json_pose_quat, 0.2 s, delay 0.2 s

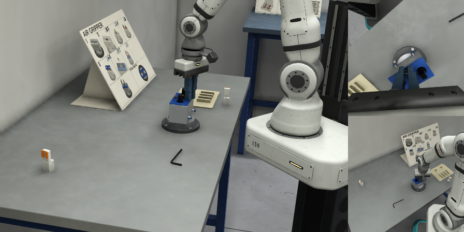R 233 -285 110, 0 0 -100, 98 18 0, 8. Base. Camera 1235 954 681, -56 -74 -37, -80 59 4
{"arm": {"position": [0.233, -0.285, 0.110], "rotation": [0.000, 0.641, 0.767, -0.002], "gripper": 0.008}, "base": [0.000, 0.000, 0.000]}

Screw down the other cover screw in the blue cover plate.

{"arm": {"rotation": [0.001, 0.576, 0.818, -0.002], "gripper": 0.000}}
